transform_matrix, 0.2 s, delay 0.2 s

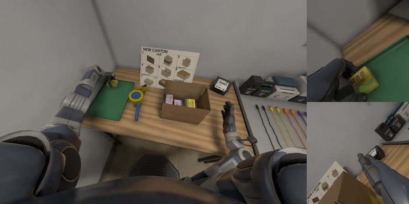R 409 -325 933, 73 68 0, 68 -73 0, 29, tips 55 104 75, 26 143 96, 5 153 102, -18 145 97, -40 123 85. L 707 395 797, -3 4 -100, -100 5 4, 49, tips 17 -16 125, 21 -80 125, 4 -79 125, -13 -79 122, -27 -77 109. Base. Head 3 56. Camera 104 5 1436, 56 3 -83, 6 -100 0
right matrix: 0.001 0.684 0.730 0.409 0.000 -0.730 0.684 -0.325 1.000 -0.001 -0.001 0.933; gripper: 0.029; thumb: 0.055 0.104 0.075; index: 0.026 0.143 0.096; middle: 0.005 0.153 0.102; ring: -0.018 0.145 0.097; little: -0.040 0.123 0.085
left matrix: -0.052 -0.998 -0.034 0.707 -0.998 0.051 0.037 0.395 -0.035 0.036 -0.999 0.797; gripper: 0.049; thumb: 0.017 -0.016 0.125; index: 0.021 -0.080 0.125; middle: 0.004 -0.079 0.125; ring: -0.013 -0.079 0.122; little: -0.027 -0.077 0.109
base: 0.000 0.000 0.000
head: 0.060 0.978

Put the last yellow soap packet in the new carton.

right matrix: -0.001 0.684 0.730 0.409 0.000 -0.730 0.684 -0.325 1.000 0.000 0.001 0.933; index: 0.027 0.144 0.097; ring: -0.017 0.145 0.098; little: -0.040 0.123 0.086
left matrix: -0.056 -0.998 -0.035 0.707 -0.998 0.055 0.037 0.396 -0.035 0.037 -0.999 0.839; gripper: 0.035; thumb: 0.013 -0.032 0.122; index: 0.021 -0.070 0.124; middle: 0.005 -0.073 0.124; ring: -0.012 -0.076 0.122; little: -0.027 -0.076 0.109
